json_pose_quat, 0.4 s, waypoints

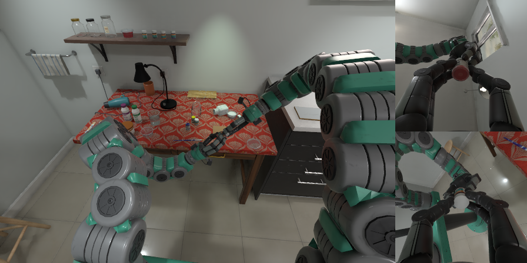R 559 -54 271, -27 74 -61, 72 -27 -64, 18, tips 0 -20 145, 12 15 146, -12 16 146. L 550 -30 250, 27 -74 62, 96 12 -27, 17, tips 0 19 145, 12 -15 145, -12 -16 146. Camera 33 9 738, 74 8 -67, 11 -99 0
{"right": {"position": [0.559, -0.054, 0.271], "rotation": [0.436, -0.794, -0.420, -0.059], "gripper": 0.018, "thumb": [0.000, -0.020, 0.145], "index": [0.012, 0.015, 0.146], "middle": [-0.012, 0.016, 0.146]}, "left": {"position": [0.550, -0.030, 0.250], "rotation": [0.637, 0.183, 0.395, -0.636], "gripper": 0.017, "thumb": [0.000, 0.019, 0.145], "index": [0.012, -0.015, 0.145], "middle": [-0.012, -0.016, 0.146]}}

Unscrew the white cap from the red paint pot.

{"right": {"position": [0.560, -0.055, 0.270], "rotation": [0.432, -0.781, -0.444, -0.075], "gripper": 0.003, "thumb": [0.000, 0.009, 0.131], "index": [0.012, -0.004, 0.137], "middle": [-0.012, -0.005, 0.136]}, "left": {"position": [0.549, -0.030, 0.250], "rotation": [0.636, 0.184, 0.395, -0.636], "gripper": 0.002, "thumb": [0.000, -0.010, 0.130], "index": [0.012, 0.004, 0.137], "middle": [-0.012, 0.005, 0.137]}}
